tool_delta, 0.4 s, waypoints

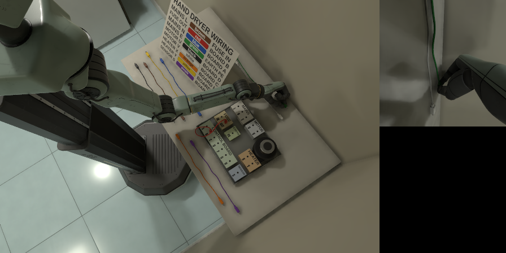R 350 1148 435, 62 61 -48, 61 0 79, 0, tips 18 45 148, 21 69 151, 8 53 78, -14 50 70. Base. Camera 2045, -8 96 28, 100 8 0

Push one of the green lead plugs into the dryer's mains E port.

R454489469497509518501t505519493i504478491m500501497r500502496 B500500500
